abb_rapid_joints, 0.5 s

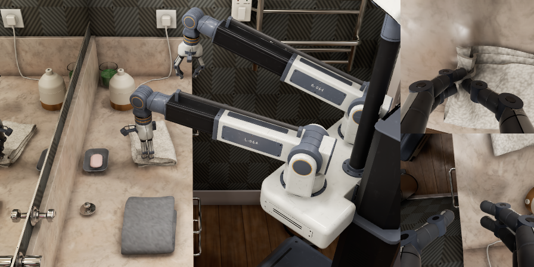R joints -19 105 260 0 -100 -26, 692 55 193, 8 3 -100, 70 71 8, 34, tips 0 -26 146, 12 25 147, -12 25 147. L joints 21 93 153 0 -93 131, 583 380 53, 0 1 -100, 88 -47 -1, 0, tips 0 1 143, 12 -8 147, -12 -20 147. Torso joints 615. Camera -540 1280 1308, 53 -56 -63, -72 -70 1
T_ROB_R: MoveAbsJ [-19.3,104.7,259.7,-0.1,-99.7,-25.7], vmax, fine, tool0;
T_ROB_R: g_MoveTo 33.9;
T_ROB_R: Set_thumb [0.0,-26.0,145.7];
T_ROB_R: Set_index [11.5,24.9,146.7];
T_ROB_R: Set_middle [-11.5,25.0,146.6];
T_ROB_L: MoveAbsJ [21.3,93.4,152.9,-0.4,-93.4,130.8], vmax, fine, tool0;
T_ROB_L: g_MoveTo 0.0;
T_ROB_L: Set_thumb [0.0,0.6,143.2];
T_ROB_L: Set_index [11.5,-8.2,147.5];
T_ROB_L: Set_middle [-11.5,-19.6,146.5];
Set_torso [615.2];

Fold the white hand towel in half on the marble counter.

T_ROB_R: g_MoveTo 34.2;
T_ROB_R: Set_thumb [0.0,-26.4,146.0];
T_ROB_R: Set_index [11.5,25.2,146.8];
T_ROB_R: Set_middle [-11.5,24.7,146.7];
T_ROB_L: Set_thumb [0.0,-24.5,124.4];
T_ROB_L: Set_index [11.5,19.4,132.4];
T_ROB_L: Set_middle [-11.5,-30.0,147.3];
